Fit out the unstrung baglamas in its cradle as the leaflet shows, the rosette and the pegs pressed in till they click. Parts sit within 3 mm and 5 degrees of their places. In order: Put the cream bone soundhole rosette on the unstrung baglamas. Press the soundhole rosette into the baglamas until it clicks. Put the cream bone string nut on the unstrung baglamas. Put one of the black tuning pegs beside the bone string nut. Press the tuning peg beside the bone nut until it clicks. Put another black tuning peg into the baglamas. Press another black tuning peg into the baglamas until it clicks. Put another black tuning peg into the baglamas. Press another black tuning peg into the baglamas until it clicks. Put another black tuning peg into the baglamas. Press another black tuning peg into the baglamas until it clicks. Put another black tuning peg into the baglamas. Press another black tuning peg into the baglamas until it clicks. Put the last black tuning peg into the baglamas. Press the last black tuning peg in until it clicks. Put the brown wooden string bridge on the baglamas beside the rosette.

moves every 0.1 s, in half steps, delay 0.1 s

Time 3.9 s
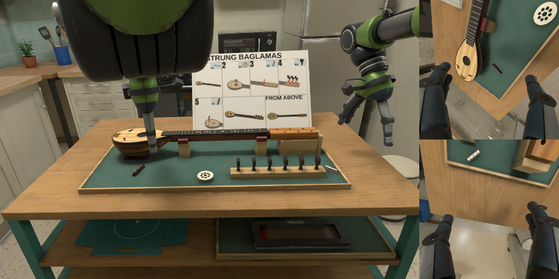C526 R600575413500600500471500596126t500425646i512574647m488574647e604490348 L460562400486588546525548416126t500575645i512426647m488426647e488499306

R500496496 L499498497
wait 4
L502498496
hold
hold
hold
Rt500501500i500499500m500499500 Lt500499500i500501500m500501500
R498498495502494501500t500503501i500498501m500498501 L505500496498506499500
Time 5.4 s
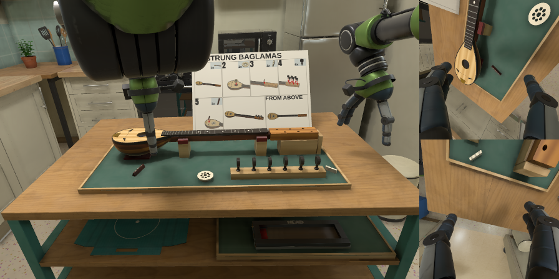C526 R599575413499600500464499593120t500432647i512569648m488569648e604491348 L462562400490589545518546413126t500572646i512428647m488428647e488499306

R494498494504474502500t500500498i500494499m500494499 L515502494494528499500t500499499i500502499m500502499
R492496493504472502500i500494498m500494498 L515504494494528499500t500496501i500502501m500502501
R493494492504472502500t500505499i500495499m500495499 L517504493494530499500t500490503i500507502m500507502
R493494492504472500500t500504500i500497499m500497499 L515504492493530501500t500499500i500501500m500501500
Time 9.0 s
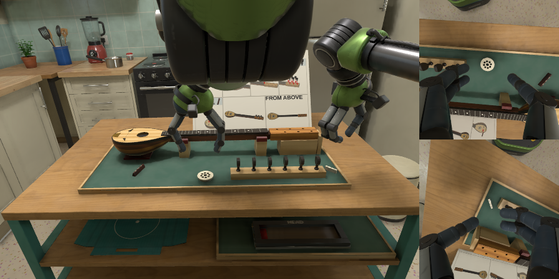C526 R578574398498600499414498449032t500475629i512524630m488524630e598516310 L491573393505600499400505507066t500541645i512458647m488458647e506501306

R487498482504476497500t500500501i500499501m500499501 L515504494502526505500t500500501i500502500m500502500
R487500482504478497500t500502500i500499500m500499500 L515504494502524505500
R488500484501480498500t500500501 L512502495502522505500t500501500
R492500489501486498500 L507502495
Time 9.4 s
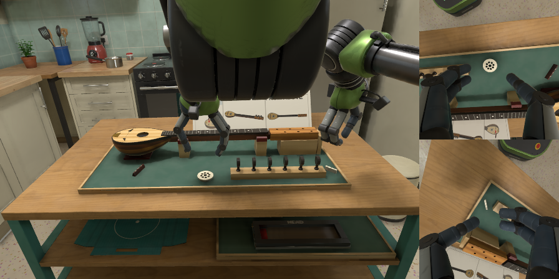C526 R576574395500600500422500437030t500477629i512523631m488523631e599518306 L493574392501600499402501522063t500540646i512461647m488461647e508504303

hold
hold
L501498498
hold
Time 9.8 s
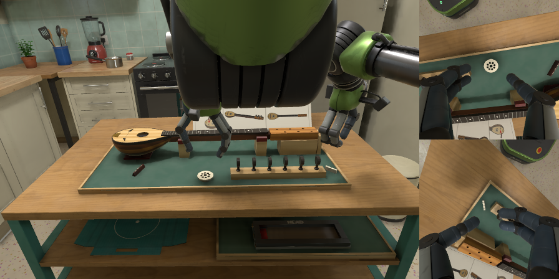C526 R575575395500600500425500434030t500476630i512523631m488523631e599519304 L494574392500600500403500526062t500540645i512461647m488461647e509505302

R499498497
hold
L500498496
R500498496 L501498494
hold
R500498496 L500498496
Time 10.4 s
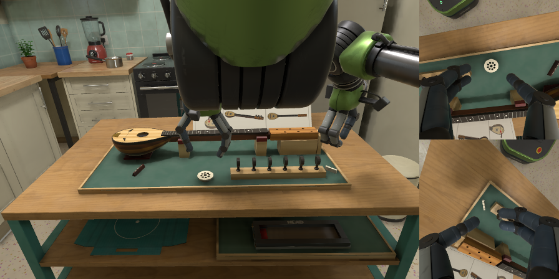C526 R575575394500600500425500434030t500476630i512523631m488523631e599519304 L494574392500600500403500526062t500540645i512461647m488461647e509505301

hold
R499498497
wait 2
R499498497 L500498496
R498498495 L498498492 B501501498
R497498494500498500500 L498498487 B503501497
R494498490 L493498483500498500500 B504502495
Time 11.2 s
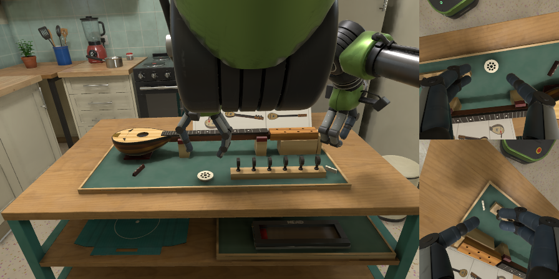C526 R575574394500600500425500434030t500476630i512523631m488523631e599519304 L494574391500600500404500526062t500540645i512461647m488461647e509505301

R492498489500496500500 L493498480 B505502493
R490500485500496500500 L490498476500496500500 B507503491
R489500483500494500500 L489498469500496500500 B508504490
R486500479500494500500 L487500464500494500500 B509505489
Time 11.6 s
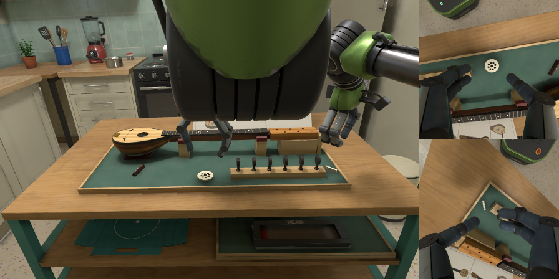C526 R575574394500600500425500434030t500476630i512523631m488523631e599519304 L495574392500600500404500527062t500540645i512461647m488461647e508507301

R484498478500494500500 L485500459500494500500 B510505487
R483496476500494500500 L485500454500492500500 B512505486
R483498476500492500500 L484498455500492500500 B512505485
R481500474500492500500 L483498452500492500500 B513506484
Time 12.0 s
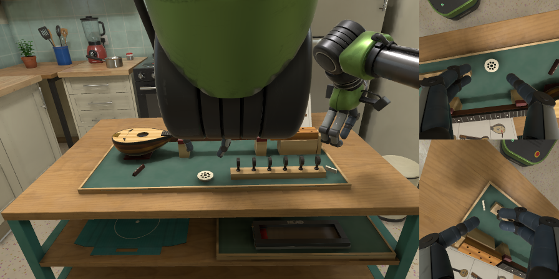C526 R575574394500600500425500434030t500476630i512523631m488523631e598520304 L494574392500600500404500527062t500540645i512461647m488461647e505512301

R480500471500490500500 L482498448500492500500 B514506482
R479498469500490500500 L479498443500490500500 B515506482
R478498469500490500500 L479500441500490500500 B515506482
R477498467499490502500 L478500442500490500500 B515507481
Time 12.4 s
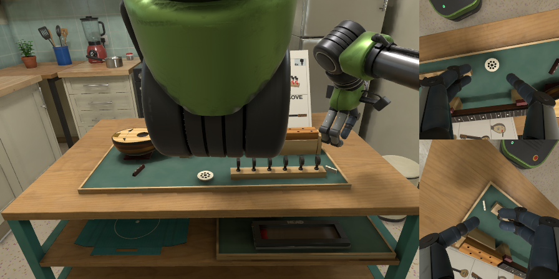C526 R575574395500600500425500434030t500476630i512523631m488523631e597521304 L495574392500600500404500527062t500540645i512461647m488461647e503515301

R476500467499490502500 L478500440500490500500 B515507480
R476498467500490500500 L480498439500490500500 B515507480
R478500467500490500500 L479498439498490499500 B515507481
R479498468500490500500 L480498440498490499500 B515507481
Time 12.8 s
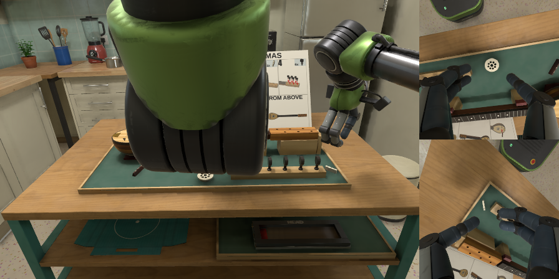C526 R575574394500600500425500434030t500476630i512523631m488523631e597522303 L495574392500600500404500527062t500540645i512461647m488461647e500519301

R479498468500490500500 L479500441500490500500 B515507481
R478500468500492500500 L480500443500490500500 B515506482
R479500471500492500500 L481500444499492502500 B514506483
R481500472500492500500 L482498447499492502500 B513506483
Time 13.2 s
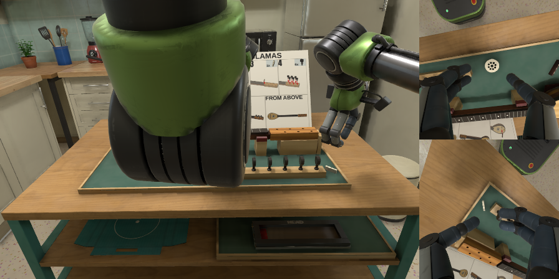C526 R575574394500600500425500434030t500476630i512523631m488523631e596522303 L495574392500600500404500527062t500540645i512461647m488461647e496521301

R482498473500492500500 L482498450500492500500 B513506484
R482498473500492500500 L483498452500492500500 B512505486
R483498477500492502500 L484500457500492500500 B510505487
R486500478500494502500 L486500462500494500500 B509504488
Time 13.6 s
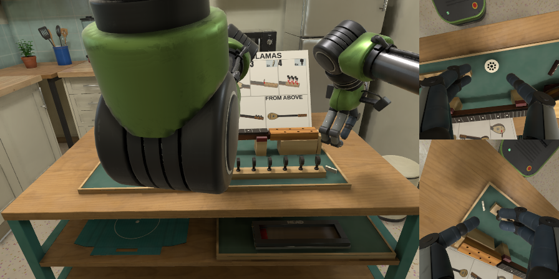C526 R575574394500600500425501434030t500476630i512523631m488523631e596523303 L494574391500600500404500527062t500540645i512461647m488461647e493523302

R488498479500494500500 L489498465500494500500 B509504489
R490500481500496500500 L490498469 B507503491
R490500488500496500500 L493498474500496500500 B506503493
R492498488 L494498478 B504502494
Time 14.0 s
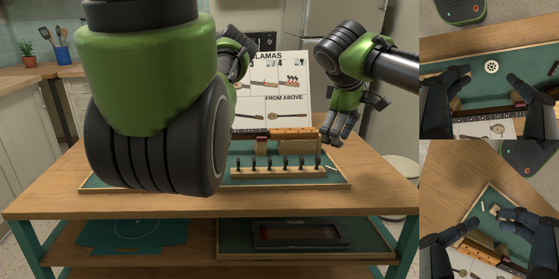C526 R575574393500600500425500434030t500476630i512523631m488523631e596523302 L494574391500600500404500527062t500540645i512461647m488461647e491523302

L495498483500498500500 B503502496
R497498493500498500500 B502501498
hold
hold
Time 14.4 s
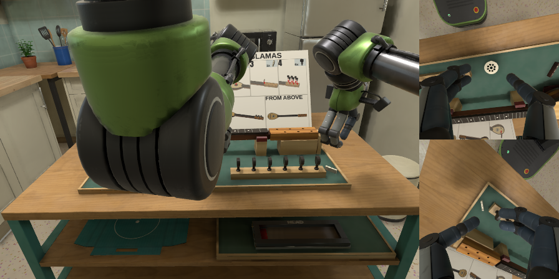C526 R574574393500600500425500434030t500476630i512523631m488523631e596523302 L494574390500600500404500527062t500540645i512461647m488461647e490524301

hold
L501506504t500498500i500502500m500502500
L500514510t500494499i500505499m500505499
L497522516t500497500i500502500m500502500
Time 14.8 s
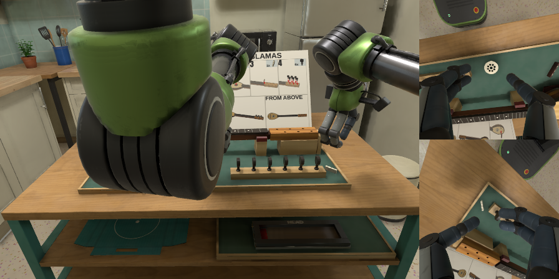C526 R574574393500600500425500433030t500476630i512523631m488523631e596523302 L494574390500600500404500527062t500540645i512461647m488461647e490524302

L497526518t500492499i500506499m500506499
L497528516t500501500i500501500m500501500
L498530512t500500501
L498532510t500503501i500500501m500500501
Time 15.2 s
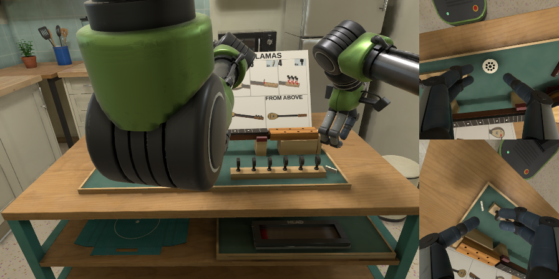C526 R574574393500600500425500433030t500476630i512523631m488523631e596523302 L493579393500600500404500527051t500533645i512466646m488466646e491523304

L499532508t500500501
L499532506500500500500i500501500m500501500
L501530504
L502528502
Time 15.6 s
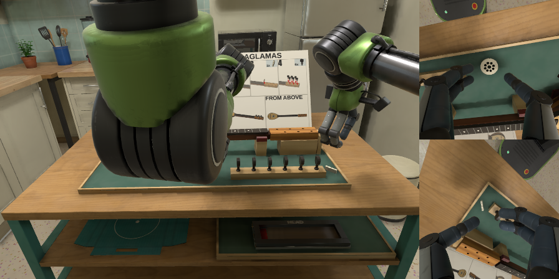C526 R574574393500600500425500433030t500476630i512523631m488523631e596523302 L493585395500600500404500527053t500535646i512466647m488466647e491523307

L502524502t500500499
hold
hold
hold
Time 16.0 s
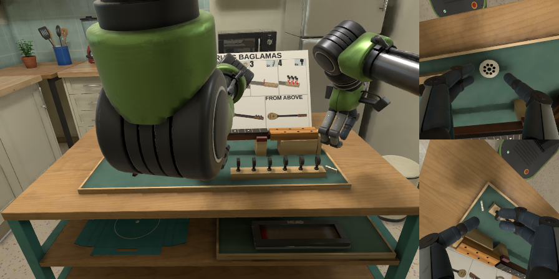C526 R574574393500600500425500433030t500476630i512523631m488523631e596523302 L493589396500600499404500527052t500535645i512466646m488466646e492523307

hold
hold
hold
L500500500
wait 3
Lt500499500i500501500m500501500
L500502498
L498506500t500500501i500500501m500500501
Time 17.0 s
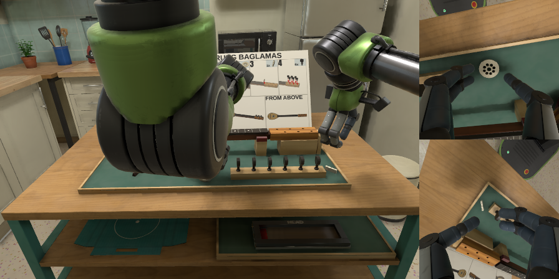C526 R574574393500600500425500433030t500476630i512523631m488523631e596523302 L493589396500600500404500527052t500535645i512466646m488466646e492523308

L498510500t500499500i500501500m500501500
L498512498
L501514496
L501514496
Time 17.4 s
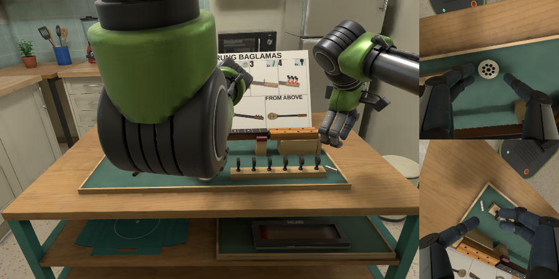C526 R574574393500600500425500433030t500476630i512523631m488523631e596523302 L493590396500600500404500527050t500534645i512467647m488467647e492523308

L499514496
L498512498t500499500i500501500m500501500
L498512498
L498512500
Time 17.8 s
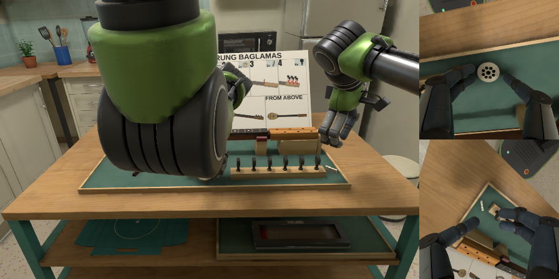C526 R574574393500600500425500433030t500476630i512523631m488523631e596523302 L493593396500600500404500527049t500534645i512467647m488467647e492523308

hold
hold
hold
hold
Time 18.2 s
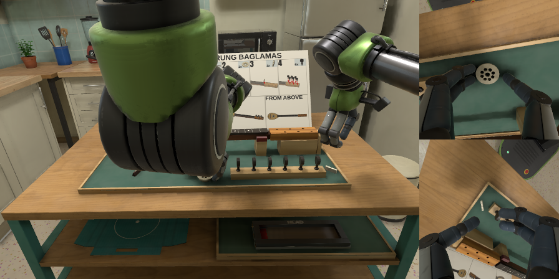C526 R574574393500600500425500433030t500476630i512523631m488523631e596523302 L493595396500600500404500527048t500533645i512468647m488468647e492523308

L501500496t500498500i500502500m500502500
L501502496t500494499i500504499m500504499
L501502496t500498500i500502500m500502500
L503502496t500493499i500506499m500506499
Lt500502501i500499501m500499501
Lt500498501i500503501m500503501
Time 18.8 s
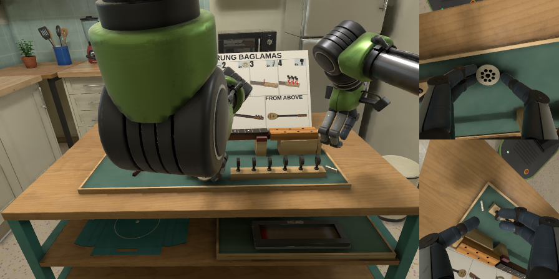C526 R574574393500600500425500433030t500476630i512523631m488523631e596523302 L493595396500600500404500527038t500528645i512472646m488472646e492523308

Lt500501501i500504501m500504501
Li500505500m500505500
Li500506500m500506500
Li500506500m500501500
L498500498t500498499i500502499m500502499
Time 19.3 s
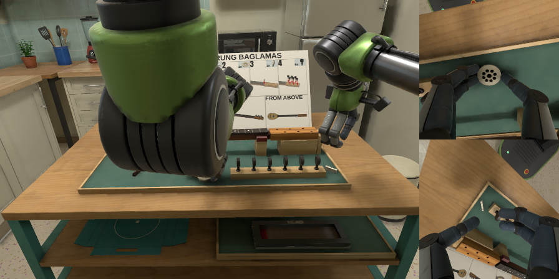C526 R574574393500600500425500433030t500476630i512523631m488523631e596523302 L493595396500600500404501527037t500529646i512475647m488475647e492523308

Lt500491498i500505498m500506498
Lt500485496i500510497m500510497
Lt500482494i500513496m500513496
L500496498t500484495
L500488500i500514496m500514496
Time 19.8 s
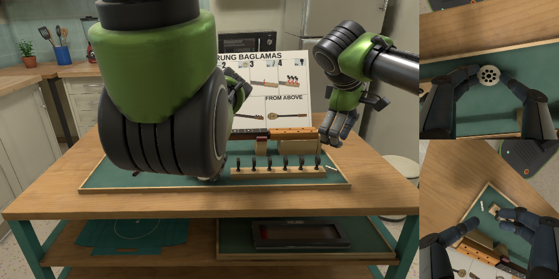C526 R574574393500600500425500433030t500476630i512523631m488523631e596523302 L493595396500600500404501527034t500526645i512476647m488476647e492523308

L500480500
L500476500
L498472500502502502500
L498468502
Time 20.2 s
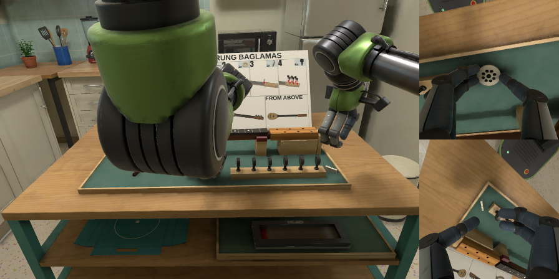C526 R574574393500600500425500433030t500476630i512523631m488523631e596523302 L493593396500600500404500527033t500526645i512476647m488476647e492523308

L491462504
L484456507500502500500
L475452512
L469452517500504500500
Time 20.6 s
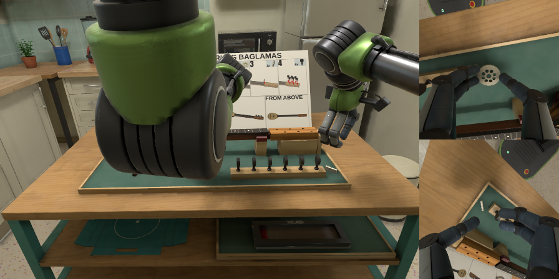C526 R574574393500600500425500433030t500476630i512523631m488523631e596523302 L491587397499600500404499528033t500526645i512476647m488476647e491523307

L463454522500504500500
L463462526500504500500
L460470527500504500500
L460474529500504500500t500492498i500507499m500508499
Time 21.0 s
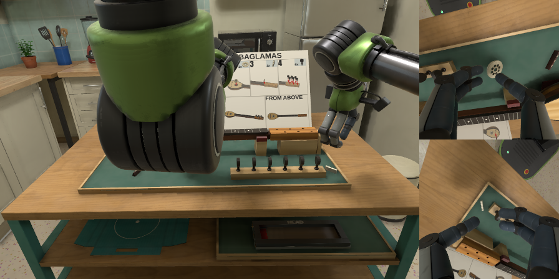C526 R574574393500600500425500433030t500476630i512523631m488523631e596523302 L486580401500600500405500530014t500516642i512485644m488485644e491523309

L503500496500500500500t500506505i500496504m500496504
Lt500505505i500497504m500498504
L520510481t500504504i500499503m500499503
Lt500498501i500504500m500504500
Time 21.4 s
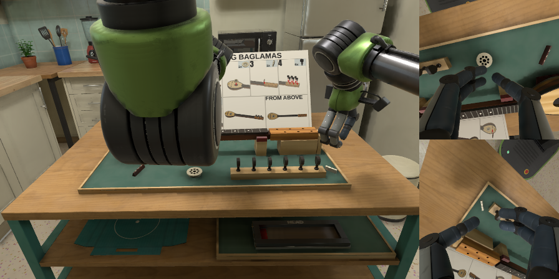C526 R574574393500600500425500433030t500476630i512523631m488523631e596523302 L484578402500600500405500531012t500515644i512487646m488487646e491523311

Lt500496501i500505500m500505500
Lt500496500i500505500m500505500
Lt500495500i500505500m500505500
L500500498t500505500i500493500m500492500
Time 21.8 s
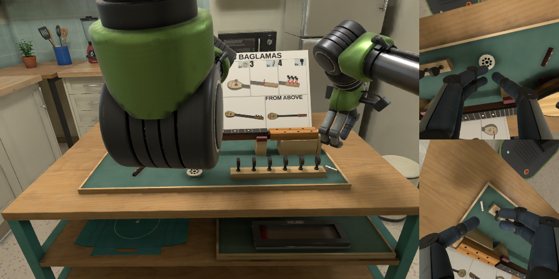C526 R574574393500600500425500433030t500476630i512523631m488523631e596523302 L484578402500600500405500530005t500513646i512491647m488491647e491523310

L501504496t500508500i500490500m500490500
L503510494t500504500i500494500m500494500
L503516494t500508500i500490500m500490500
L503520494t500504500i500495500m500494500
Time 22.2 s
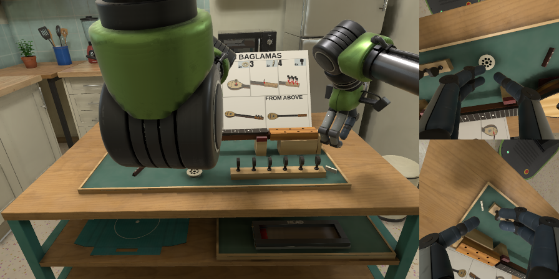C526 R574574393500600500425500433030t500476630i512523631m488523631e596523302 L485579402500600500405500530016t500517646i512485647m488485647e491523310

L503524496t500512500i500487500m500487500
L503526496t500504500i500496500m500496500
L503526496t500510500i500490500m500490500
L503524496t500508500i500492500m500492500
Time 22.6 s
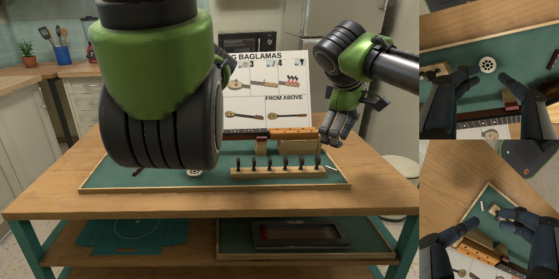C526 R574574393500600500425500433030t500476630i512523631m488523631e596523302 L485583401500600500405500530034t500526646i512475647m488475647e491523310

L505524497
L505526497
L504526499
L502526498
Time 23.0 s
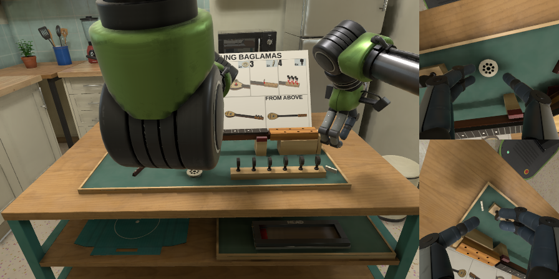C526 R574574393500600500425500433030t500476630i512523631m488523631e596523302 L486588401500600500405500530049t500533646i512468647m488468647e491523310

L502524498
L502524498
L502520498
L500516500
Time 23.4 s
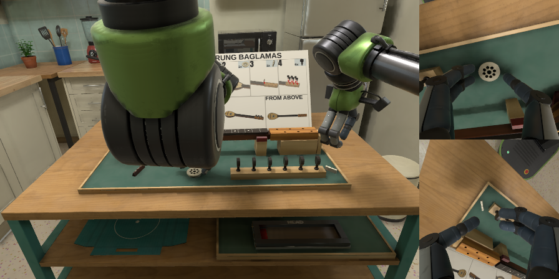C526 R574574393500600500425500433030t500476630i512523631m488523631e596523302 L486592401500600500405500530050t500534646i512467647m488467647e491523311

hold
hold
hold
L501500496
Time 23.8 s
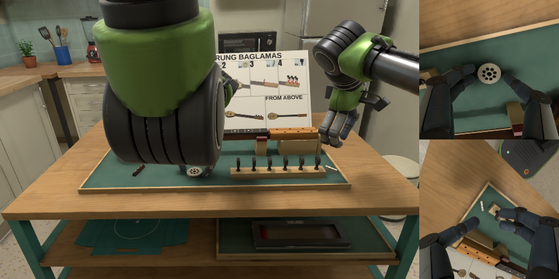C526 R574574393500600500425500433030t500476630i512523631m488523631e596523302 L486594401500600500405500530050t500534646i512467647m488467647e491522312

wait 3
Lt500498500i500501500m500501500
L500500498t500495499i500504499m500504499
L499500496t500499500i500501500m500501500
L499502496t500494499i500505499m500505499
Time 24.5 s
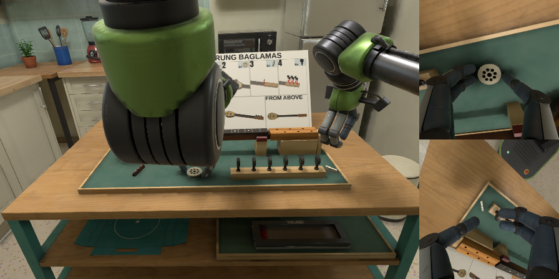C526 R574574393500600500425500433030t500476630i512523631m488523631e596523302 L486595401500600500405500530045t500531645i512469646m488469646e491522311

L499502496t500501500i500501500m500501500
L499502496
L501502496t500502500
hold
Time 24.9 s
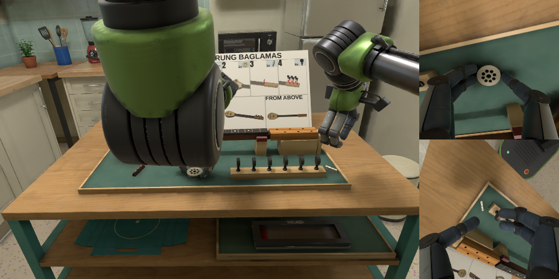C526 R574574393500600500425500433030t500476630i512523631m488523631e596523302 L486595401500600500405500530043t500531645i512471646m488471646e491523311

Lm500499500
L500502498
Li500498501m500498501
L500498498
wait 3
Lm500498500
Li500498500
hold
hold
L500502500
hold
Lt500496500i500504500m500504500
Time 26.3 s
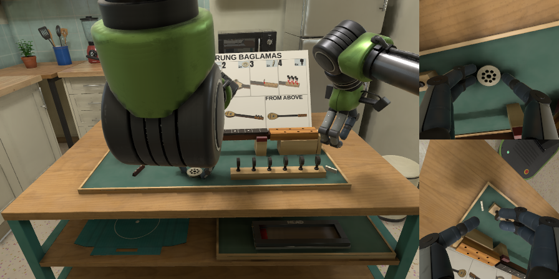C526 R574574393500600500425500433030t500476630i512523631m488523631e596523302 L486595401500600500405500530045t500531645i512470647m488469647e491523311

Li500505500m500505500
L500500500t500496500
L500500500t500496500i500505500m500505500
Lt500496500i500505500m500505500
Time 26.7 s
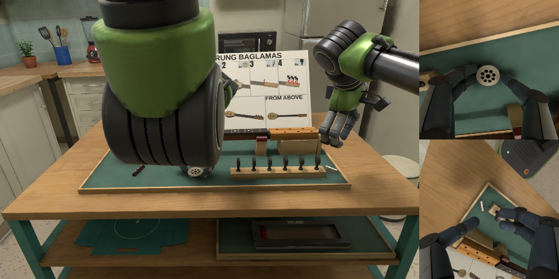C526 R574574393500600500425500433030t500476630i512523631m488523631e596523302 L486595401500600500405500530039t500527645i512472647m488471647e491522311

Lt500501500i500505500m500505500
Lt500498499i500502499m500502499
Lt500495499i500504499m500505499
Lt500493499i500504499
Li500505499m500505499
Lt500494499m500506499
Li500506499
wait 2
L500496498
L500494498
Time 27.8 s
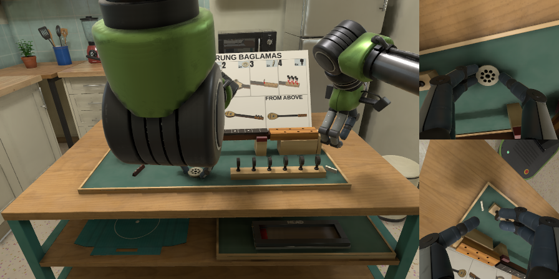C526 R574574393500600500425500433030t500476630i512523631m488523631e596523302 L486595401500600500405500530035t500525645i512473647m488473647e491522311

L500490498
L500488498
L500490498
hold
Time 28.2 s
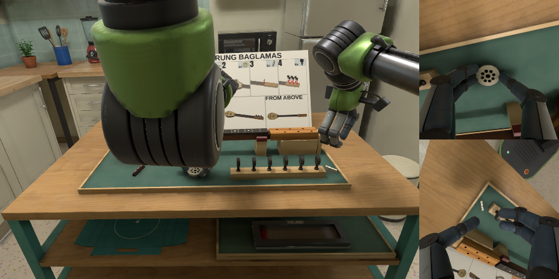C526 R574574393500600500425500433030t500476630i512523631m488523631e596523302 L486594401500600500405500530035t500526645i512474647m488473647e491523311

hold
hold
L500498500
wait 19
L492496499
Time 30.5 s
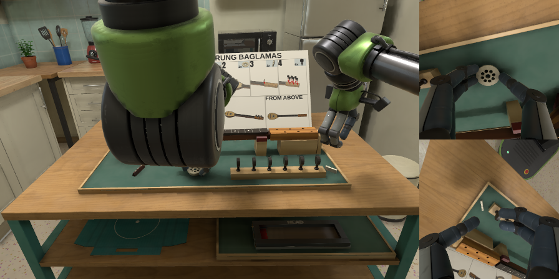C526 R574574393500600500425500433030t500476630i512523631m488523631e596523302 L486593401500600500405500530035t500526645i512474647m488473647e491523311

L486494499
L480490498
L478490498
L478488500
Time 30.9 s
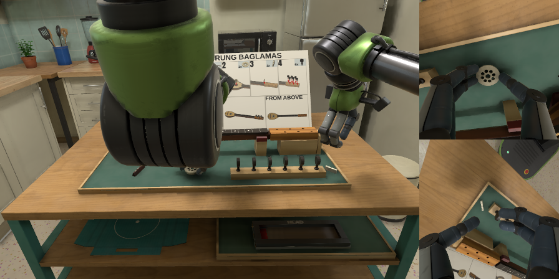C526 R574574393500600500425500433030t500476630i512523631m488523631e596523302 L483593401500600500405500530035t500526645i512474647m488473647e491523311

L476488500500502500500
L475486502
L474486499
L473486501
